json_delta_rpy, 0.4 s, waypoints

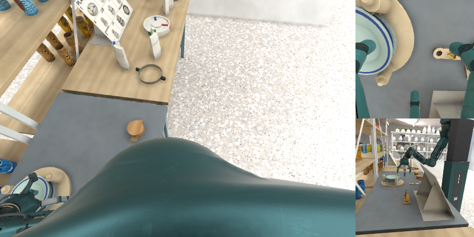R 147 449 120, 1 0 -100, -75 -67 -1, 131, tips 0 -78 153, 61 35 152, -62 36 152. Base. Camera 92 -10 775, 44 -8 -89, -17 -99 0

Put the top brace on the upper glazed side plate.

{"arm": {"position": {"x": -58.7, "y": -105.9, "z": -5.2}, "rotation": {"roll": 0.1, "pitch": 1.2, "yaw": 29.8}, "grip": 0.65, "thumb": {"thumb_x": 0.0, "thumb_y": 14.6, "thumb_z": 0.1}, "index": {"index_x": -17.5, "index_y": -9.8, "index_z": -0.1}, "middle": {"middle_x": 17.7, "middle_y": -9.9, "middle_z": -0.1}}}
